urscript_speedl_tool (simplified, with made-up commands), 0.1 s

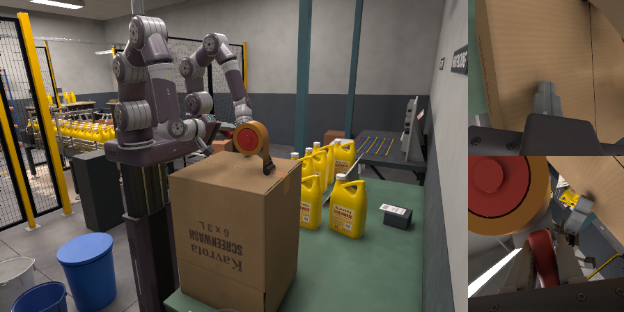R -23 192 938, 74 20 64, -45 85 26, 28. L 43 300 1027, 5 78 -62, -67 -44 -60, 0. Base. Camera 806, -1 29 96, 100 3 0

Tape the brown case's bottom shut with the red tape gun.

right: speedl(in_tool([0.000, 0.000, 0.000, 0.00, 0.00, 0.00]), a=5)
right: rq_move(254)
left: speedl(in_tool([0.041, -0.012, 0.016, 0.00, 0.00, 0.00]), a=5)
left: rq_move(255)
set_base([-0.042, 0.000, 0.00])
